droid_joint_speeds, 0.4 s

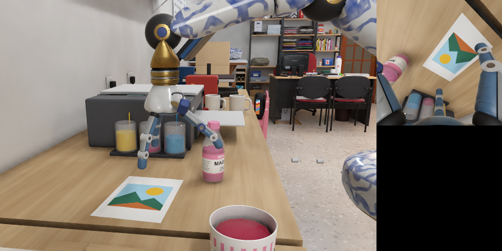R joints -54 51 -1 57 1 72 4, 420 482 107, 0 -2 -100, 66 75 -1, 142, tips 0 -112 126, 71 41 147, -71 41 147. Torso joints 485. Camera -129 839 320, 78 -59 -23, -60 -80 0

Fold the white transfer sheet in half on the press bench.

[-0.05, 0.21, -0.05, -0.17, 0.03, -0.06, 0.28, 0.00, 0.000, 0.000, 0.000, 0.000, 0.000, 0.000, 0.000, 0.000, 0.000, 0.000]
